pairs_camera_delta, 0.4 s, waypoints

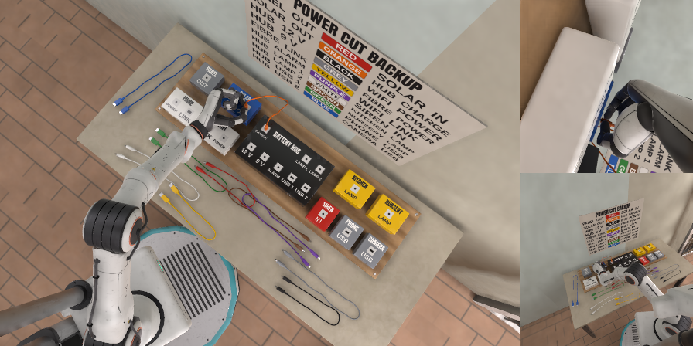R -43 -234 1259, 93 -10 36, -16 -98 13, 0, tips 25 52 155, 26 80 157, 9 64 89, -15 61 80, -32 59 73. Base. Camera 1277, 0 -15 -99

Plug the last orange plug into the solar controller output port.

position x=+0 y=+0 z=+0 rotation rx=-0.1 ry=+0.0 rz=+0.0 grip=+11 thumb thumb_x=-1 thumb_y=-7 thumb_z=-1 index index_x=-1 index_y=+10 index_z=-1 middle middle_x=+0 middle_y=-1 middle_z=+8 ring ring_x=+0 ring_y=-3 ring_z=+9 little little_x=+0 little_y=-2 little_z=+4
